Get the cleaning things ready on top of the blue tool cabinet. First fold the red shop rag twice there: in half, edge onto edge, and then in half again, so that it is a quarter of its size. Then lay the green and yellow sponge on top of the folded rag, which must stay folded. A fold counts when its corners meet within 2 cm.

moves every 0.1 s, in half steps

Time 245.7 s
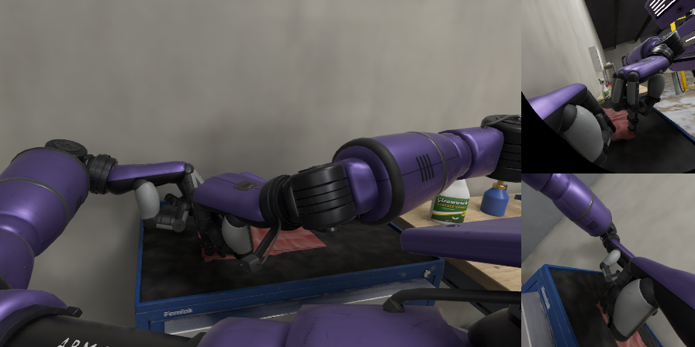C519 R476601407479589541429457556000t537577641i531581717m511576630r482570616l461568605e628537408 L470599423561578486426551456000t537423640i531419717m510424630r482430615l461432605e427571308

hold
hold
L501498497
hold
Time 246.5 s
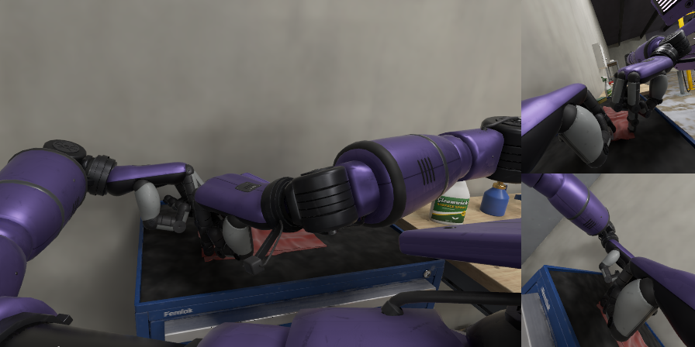C519 R476601407477589540429456556000t537577641i531581717m511576630r482570616l461568605e628538409 L470600423561578488428548450000t537423640i531419717m510424630r482430615l461432605e426571303

L497500491499468498500
L498500490500468500500
L498500490500468500500
L499500492499468498500e488494438
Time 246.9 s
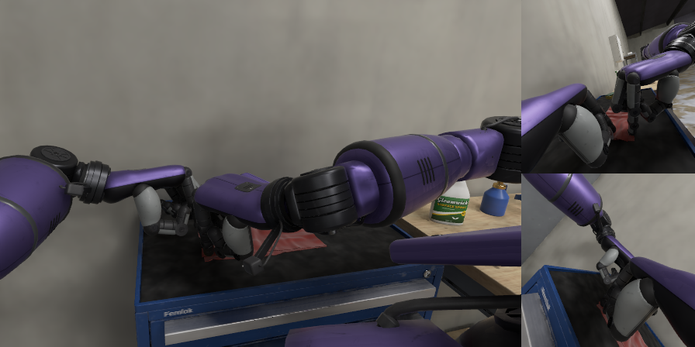C519 R476601407477589540429456556000t537577641i531581717m511576630r482570616l461568605e628538409 L470601423561579500441546434000t537423640i531419717m510424630r482430615l461432605e421570286

L498500490499466498500e488488438
L498500490499468498500e491486441
R499500498 L501498491500470500500
R497508499 L501500491500474500500
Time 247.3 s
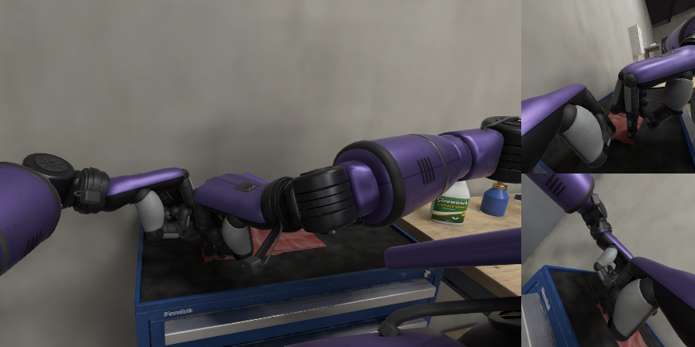C519 R476601407477589540429456556000t537577641i531581717m511576630r482570616l461568605e628538408 L469601422559580512457544421000t537423640i531419717m510424630r482430615l461432605e418564269

R497514499 L502506493502482499500
R500514500 L498514494502490499500
R502510499 L499518498
R502506499 L501516497
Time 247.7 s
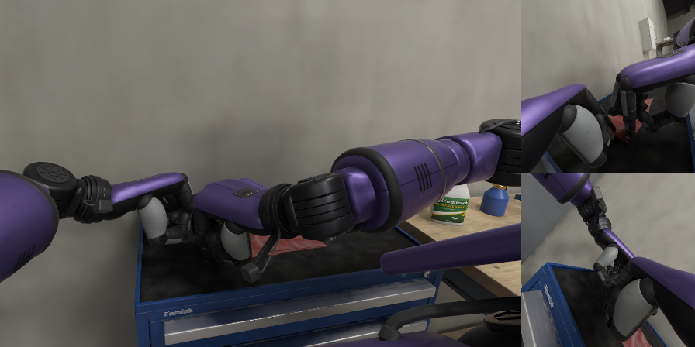C519 R476605408477589540430456556000t537577641i531581717m511576630r482570616l461568605e628539408 L469604422558580517465544417000t537423640i531419717m510424630r482430615l461432605e417562262

R501504497 L501510497
Ri499503501
Ri499504501 L499500498
Li499497501
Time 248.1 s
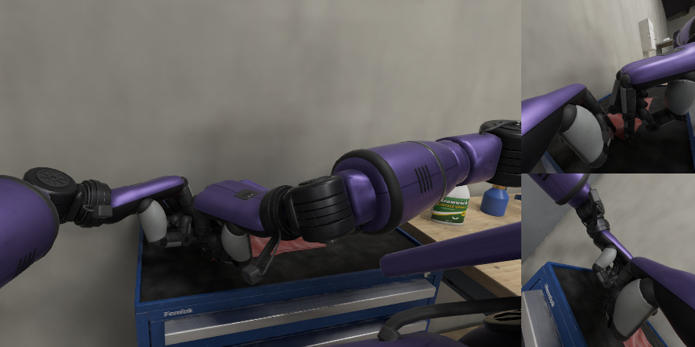C519 R476605408477589540430456556000t537577641i530582717m511576630r482570616l461568605e628539408 L469605422558579517465544417000t537423640i531419717m510424630r482430615l461432605e417563263

Ri499504501 Li499496501
hold
Ri499505502 Li499496501
Ri499506502
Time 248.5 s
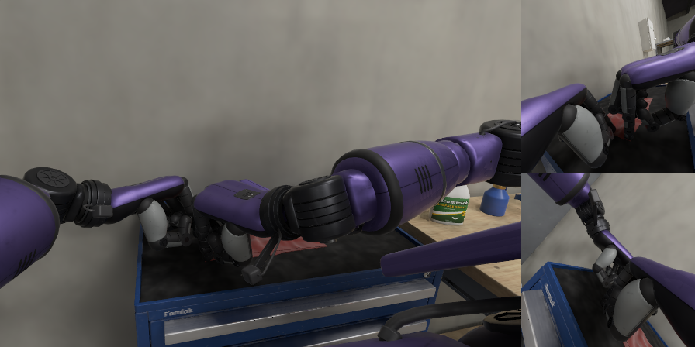C519 R476605408477589540430456556000t537577641i530584718m511576630r482570616l461568605e628539408 L469605422558579517464544417000t537423640i530418717m510424630r482430615l461432605e417563263

Li499495502
L501500497i499494502
Ri500499500 L501502497
L499502503
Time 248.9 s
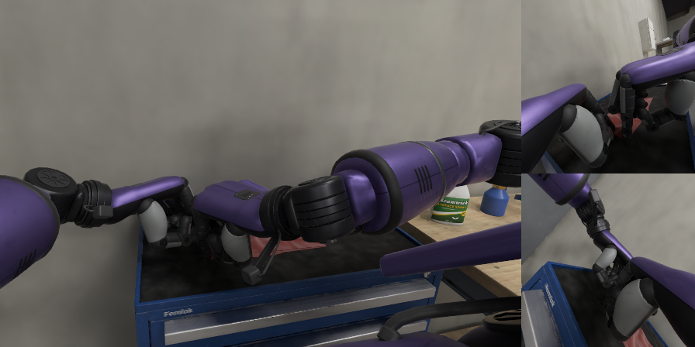C519 R476605408477589540430456556000t537577640i529587719m511576630r482570616l461568605e628540408 L469606422558579517464544417000t537423640i530413719m510424630r482430615l461432605e417563263

L496502508i499500500
Ri500498499 L497502514i500501500
Ri501497499 L496500518500500500500i500501500
Ri501496499 L495502521i500501500
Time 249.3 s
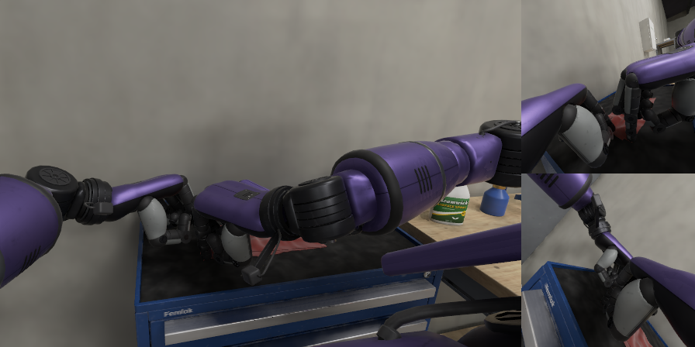C519 R476605408477589540430456556000t537577640i530587719m511576630r482570616l461568605e628540408 L468605426559579517464544417000t537423640i530415718m510424630r482430615l461432605e418564266

Ri501492498 L493502522
Ri500496499 L494502519
Ri500496499 L494502519
L495502517
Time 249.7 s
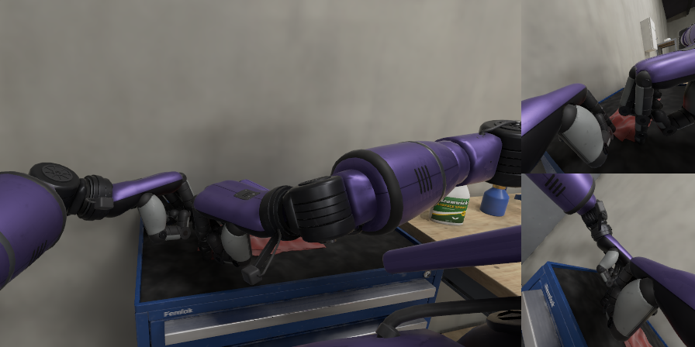C519 R476605408477588541430456556000t537577640i530584718m511576630r482570616l461568605e628540408 L467605430559579516464544417000t537423640i530417718m510424630r482430615l461432605e418567271

L496502512
L498502507i499497501
hold
hold
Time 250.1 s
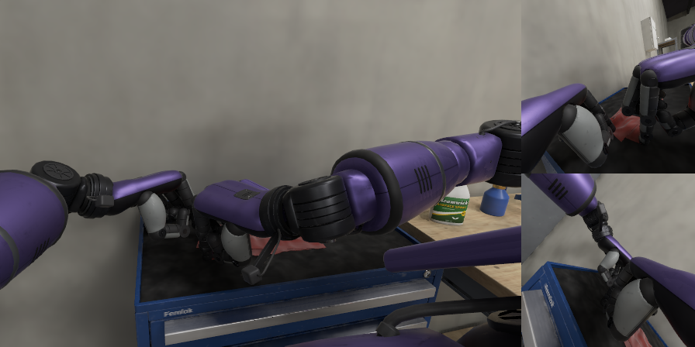C519 R476605408477588541430456556000t537577640i530583718m511576630r482570616l461568605e628539408 L466605432559579517464544417000t537423640i530416718m510424630r482430615l461432605e418567273

hold
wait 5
Ri500501500
Ri500501500
hold
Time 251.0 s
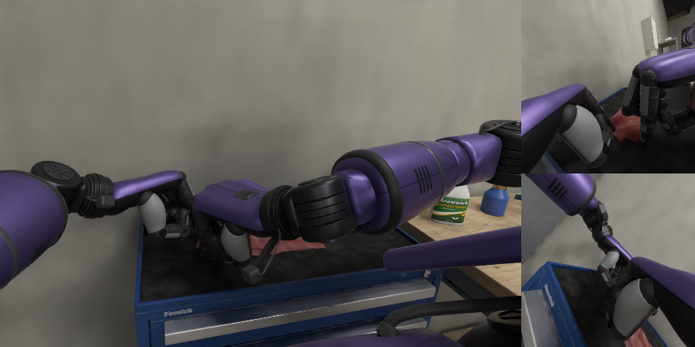C519 R476605408477588541430456556000t537577641i530582717m511576630r482570616l461568605e628539408 L466605432558579517465544417000t537423640i530416718m510424630r482430615l461432605e418567273

hold
Ri499503501
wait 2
R501502497
Ri500501500
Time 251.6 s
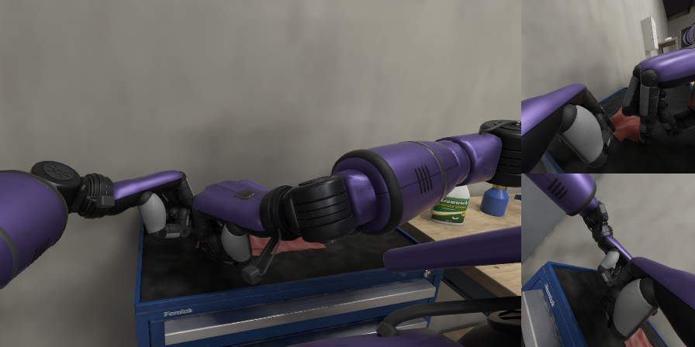C519 R476605408477589540430456556000t537577640i530584718m511576630r482570616l461568605e628539408 L466605432558579517465544417000t537423640i530416718m510424630r482430615l461432605e418567273

hold
hold
Ri499503501
hold
hold
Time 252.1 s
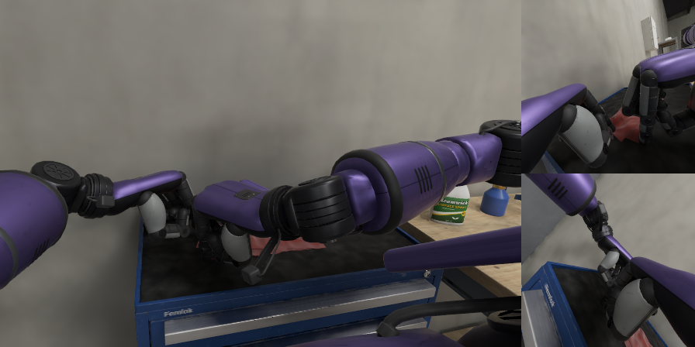C519 R476605408477589540430456556000t537577640i530584718m511576630r482570616l461568605e628540408 L466605432558579517465544417000t537423640i530416718m510424630r482430615l461432605e418567273

hold
hold
Ri500500499
hold
hold
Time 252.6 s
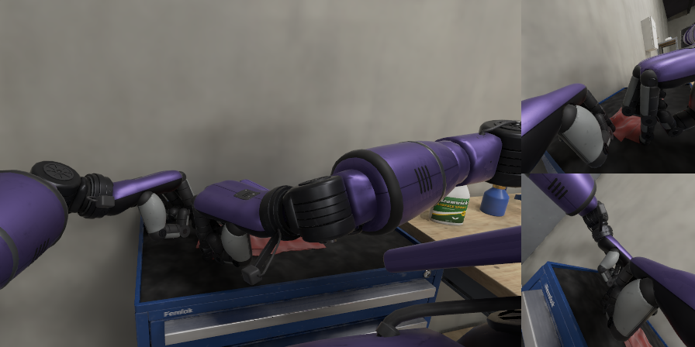C519 R476605408477588541430456556000t537577641i530582717m511576630r482570616l461568605e628539408 L466605432558579517465544417000t537423640i530416718m510424630r482430615l461432605e418567273

Ri499503501
Ri499505501
Ri499504501
hold
Ri499504501
Ri499505501
hold
Ri499506501 Li500499500
Ri499507502
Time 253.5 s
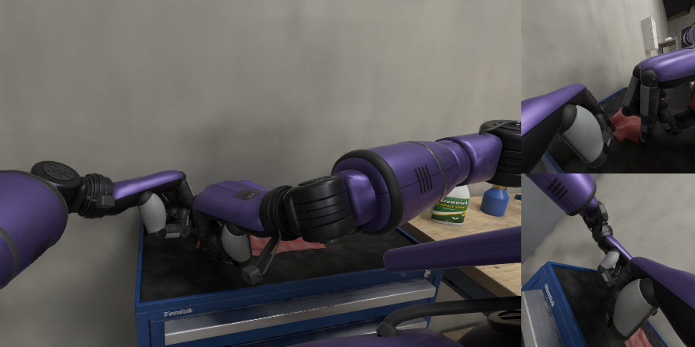C519 R476605408477589541430456556000t537577641i530583718m511576630r482570616l461568605e628539408 L466605432558579517465544417000t537423640i530416718m511424630r482430615l461432605e418567273

Ri499508502
Ri499508502
Ri499508502 Li500501500
Ri498509502 Li500502499
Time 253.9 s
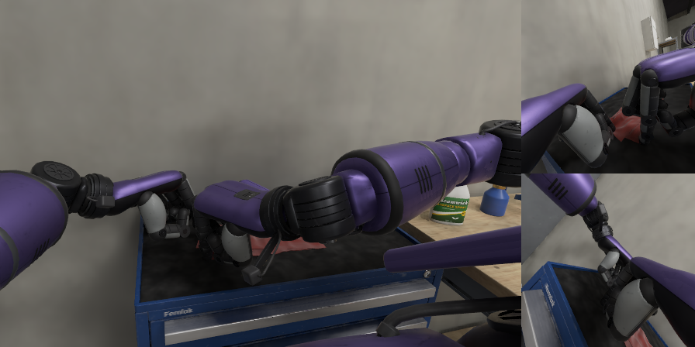C519 R476605408477589540430456556000t537577641i530585718m511576630r482570616l461568605e628539408 L466605432558579517465544417000t537423640i530416718m510424630r482430615l461432605e418567273

Li500500499
Ri498509502
Li500504499
Ri498509502 Li500503500
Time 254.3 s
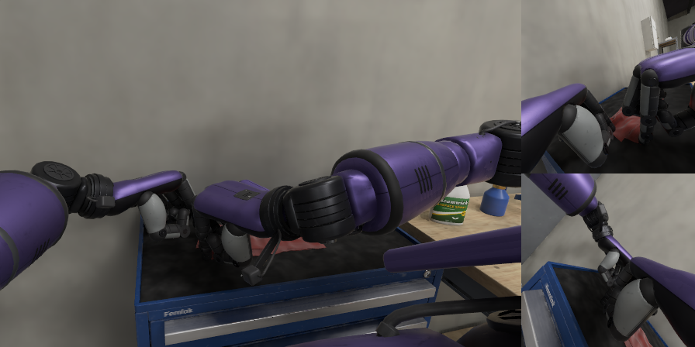C519 R476605407477589540430456556000t537577641i530586718m511576630r482570616l461568605e628540408 L466606432558579517465544417000t537423640i530417717m511424630r482430615l461432605e418567273

Ri498509502 Li501506499
Ri498509502 Li501505498
hold
hold
hold
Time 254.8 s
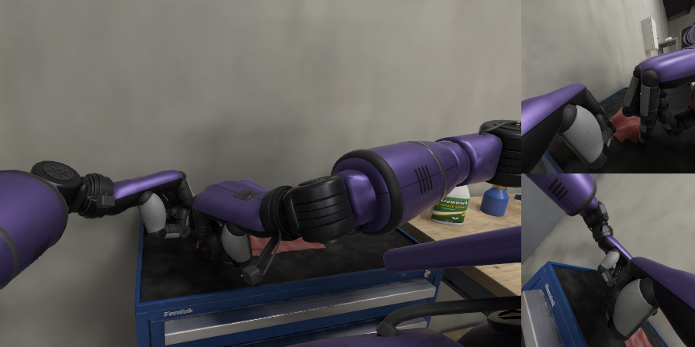C519 R476605407477589540430456556000t537577640i530587719m511576630r482570616l461568605e628540408 L466605432558579517465544417000t537424641i531421716m510424630r482430615l461432605e418567273

hold
Li500501499
hold
Li500500499
hold
Li500499500
hold
Li499498500
R500494500 L501496496
R502486499 L500484494i499497501
R513482500i499507502 L498478484
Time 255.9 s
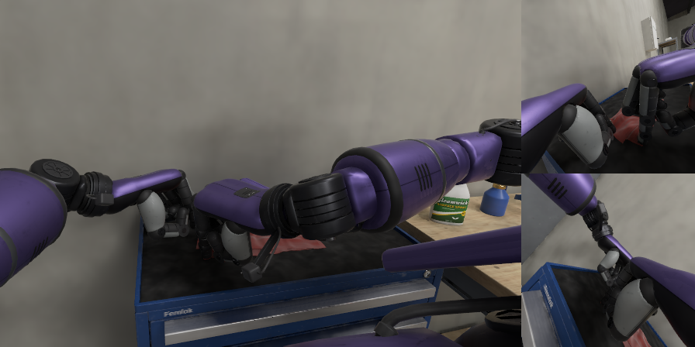C519 R476604408477589540430456556000t537577640i530587719m511576630r482570616l461568605e628539408 L466604431559579517465544417000t537424641i531420716m510424630r482430615l461432605e418567272

R528482500i500499500 L493476470
R532488501i500497499 L490486461i499497501e498492494
R521498499i501496499 L487498458
R508504499 L491504469i499497501
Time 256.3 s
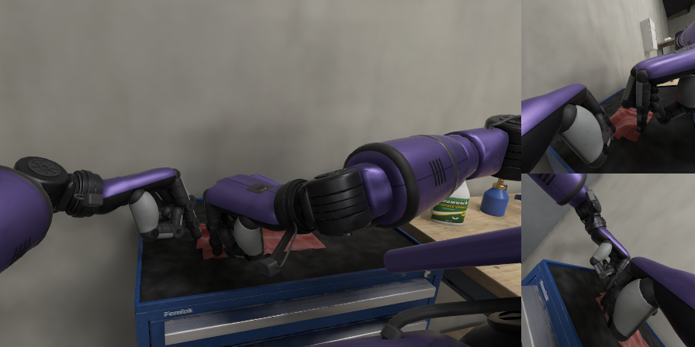C519 R481602408476588541430456556000t537577640i530583718m511576630r482570616l461568605e632537412 L464602424558580518465544417000t537423640i530419717m510424630r482430615l461432605e417562265

L495504485
L501500496
hold
hold
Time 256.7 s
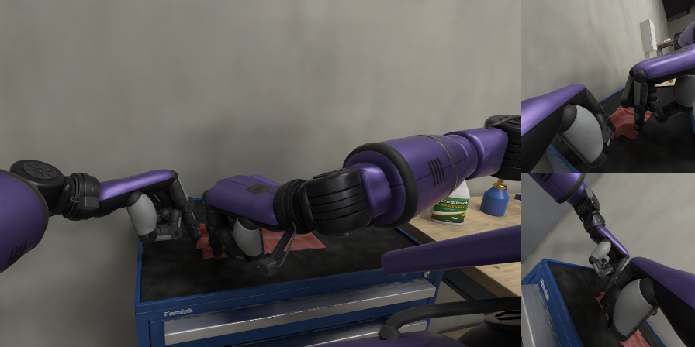C519 R481602408477589540430456556000t537577640i530584718m511576630r482570616l461568605e632537412 L463602423558579517465544417000t537423640i530417718m510424630r482430615l461432605e417562264

hold
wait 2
R501500497
hold
hold
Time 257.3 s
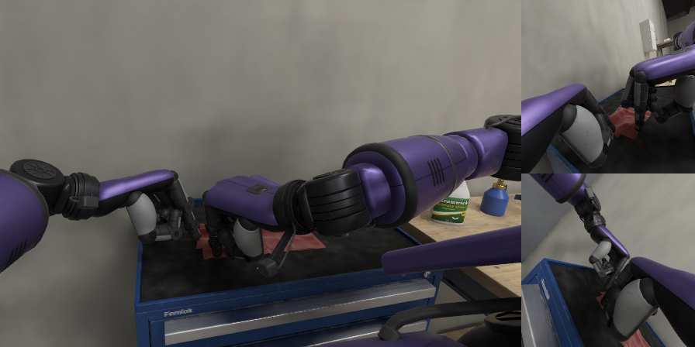C519 R481603408477589540430456556000t537577640i530584718m511576630r482570616l461568605e632537412 L463602423558579517464544417000t537423640i530417718m510424630r482430615l461432605e417562264

hold
R501502504 L506504487
R503508509 L510510479
R503510508 L508514482i500499500
R503508501 L504512492
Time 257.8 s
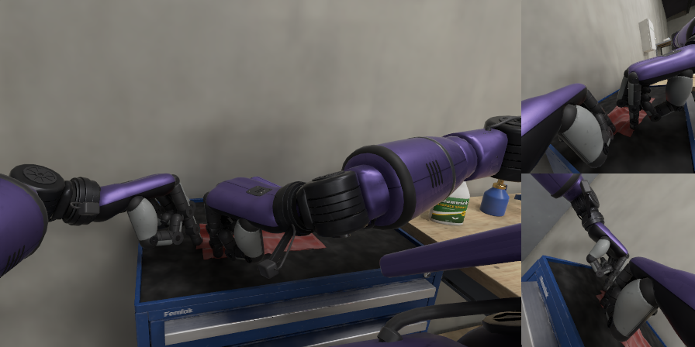C519 R482604410477589540429457556000t537577640i530584718m511576630r482570616l461568605e633538412 L465604420558580517465544417000t537423640i530417718m510424630r482430615l461432605e417562261

R501506497 L501510497
R501504497 L499506498
R501502497 L502502493
L502502487
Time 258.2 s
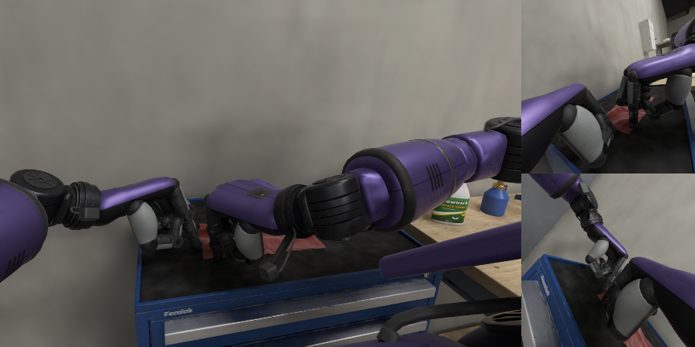C519 R482605410477589540430456556000t537577640i530584718m511576630r482570616l461568605e633538412 L465606420559579517465544417000t537423640i531419717m510424630r482430615l461432605e417562261

L504502482i499496501
Ri500499500 L507500478
L508500476i499495502
L506500476i499494502
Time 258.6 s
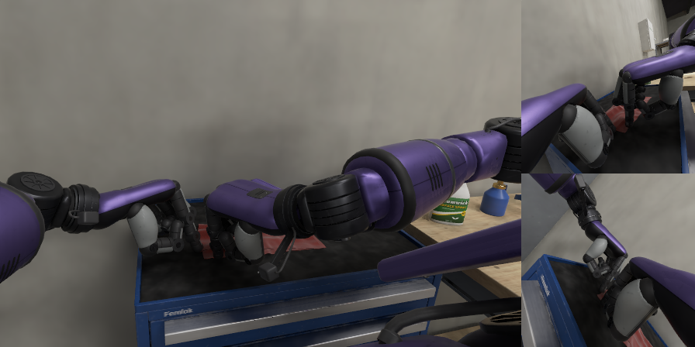C519 R482605410477589540430456556000t537577640i530583718m511576630r482570616l461568605e633538412 L466606416558579517465544417000t537423640i530418717m510424630r482430615l461432605e417560257

Ri499500500 L507500478
L505500479
L505500479i500499500
L506500481
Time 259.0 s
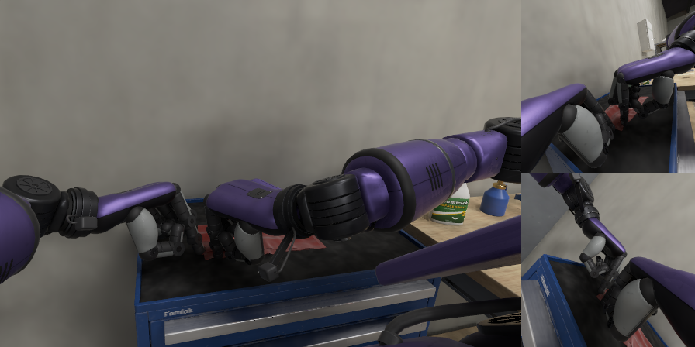C519 R482605410477589540430456556000t537577640i530584718m511576630r482570616l461568605e633538412 L467606413558579518465544417000t537423640i530414719m510424630r482430615l461432605e417558253

L505500483i500501500
L503500486i499498501
L503500490
hold
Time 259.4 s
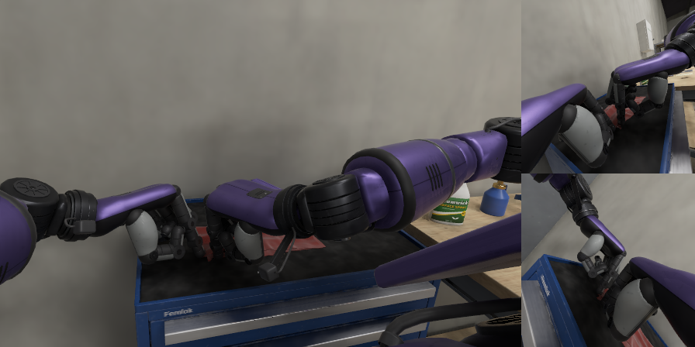C519 R482605410477589540430456556000t537577640i530584718m511576630r482570616l461568605e633539412 L468606410558579517465544417000t537423640i530415718m511424630r482430615l461432605e417556251

L501500497
Li500499500
hold
L501500502
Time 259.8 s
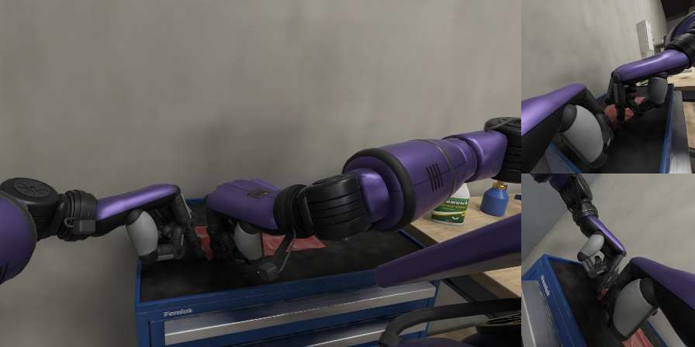C519 R482605410477589540430456556000t537577640i530584718m511576630r482570616l461568605e633539412 L468606410558579517465544417000t537423640i530418717m510424630r482430615l461432605e417557251

L499500509i499497501
L497500516i499496501
L497500520
L496500523i499496501
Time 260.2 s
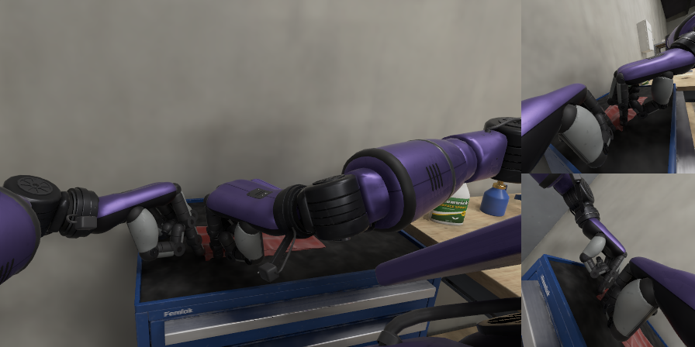C519 R482605410477588540430456556000t537577640i530584718m511576630r482570616l461568605e633539412 L467606413559579517464544417000t537423640i530418717m510424630r482430615l461432605e417559255

L496500523
L495500521i499494502
L498500518e502522546
L500500513i499495501
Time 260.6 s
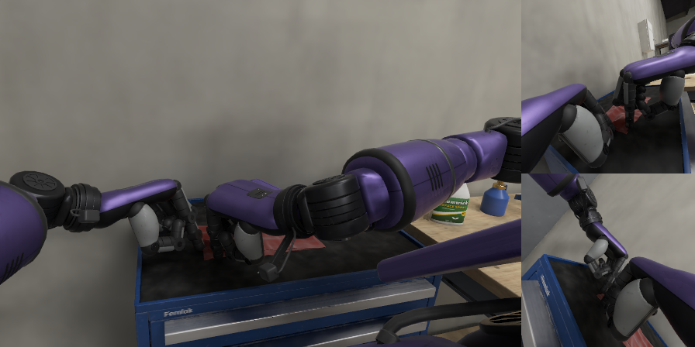C519 R482605410477588540430456556000t537577640i530584718m511576630r482570616l461568605e633539412 L466606418559579516464544417000t537423640i530415718m510424630r482430615l461432605e417562260

R502500499 L498498507
R501492497i499500500 L497488503
R502482499 L492476503i499495501
R504476505e509504507 L474472516i499495502
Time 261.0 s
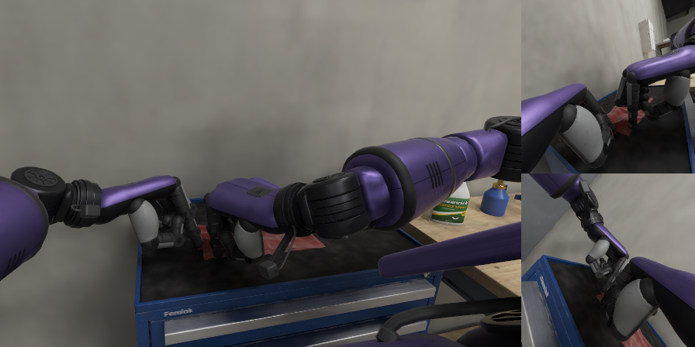C519 R482604410477589540430456556000t537577640i530584718m511576630r482570616l461568605e633537412 L465604420559579517464544417000t537423640i530418717m510424630r482430615l461432605e417562261

R508478510i500501500 L457476533i499497501
R510486516i500501500 L448490557i500498501
R509490520i500501500 L454502572i500500501
R507494512 L469504567i500499500e517534611
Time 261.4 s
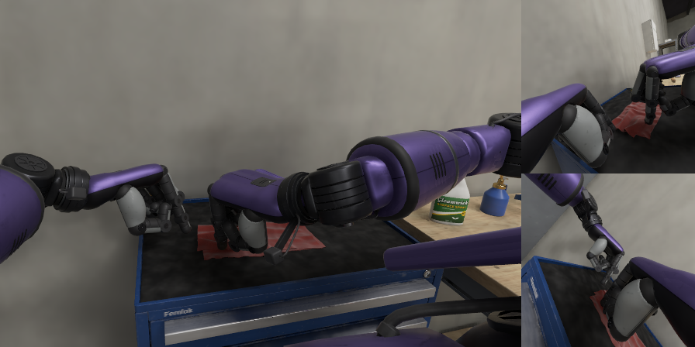C519 R483600413477589540430456556000t537577641i531581717m511576630r482570616l461568605e636536414 L455602431559579516464544418000t537423640i530416718m510424630r482430615l461432605e418567275

R505496502i499503501 L482502551i499500500e515518588
L492498524i499497501
L498498505
hold
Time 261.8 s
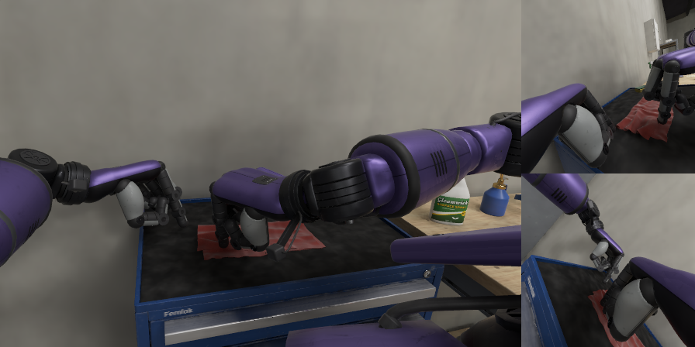C519 R484600414477589540429456556000t537577641i530582717m511576630r482570616l461568605e636536415 L453602438560579515464544418000t537423640i530417718m510424630r482430615l461432605e420568283

hold
hold
hold
L499496498
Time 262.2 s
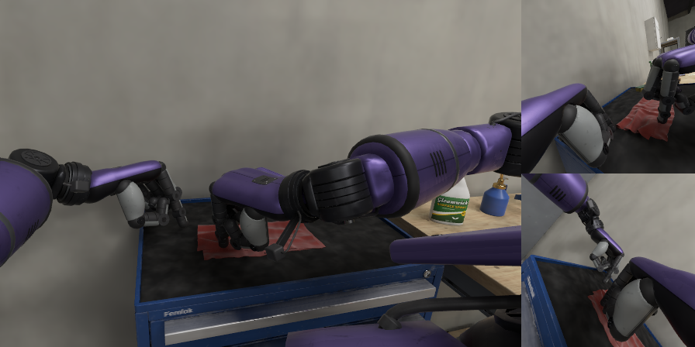C519 R484600414477589540430456556000t537577641i530582717m511576630r482570616l461568605e636536415 L453602438558579517464544417000t537423640i530416718m510424630r482430615l461432605e420568282

hold
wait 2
R485492516 L507492512
R468488535 L514488527
R459490551 L524492536
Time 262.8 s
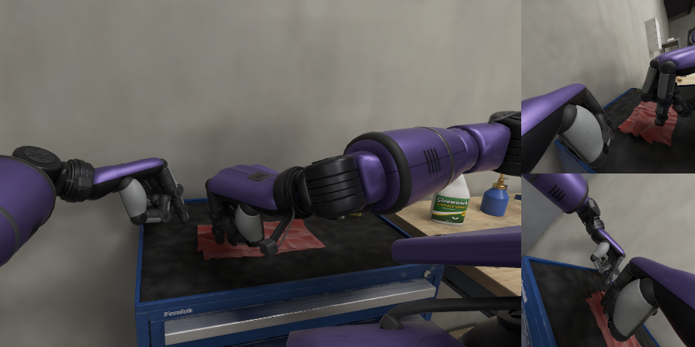C519 R482599416477588541430456556000t537577641i530582717m511576630r482570615l461568605e635535413 L453601440559579517465544417000t537423640i530416718m510424630r482430615l461432605e420568285

R459496556e489524493 L532498535
R468504548 L533498526
R480512533 L526500514
R489516517 L517500500
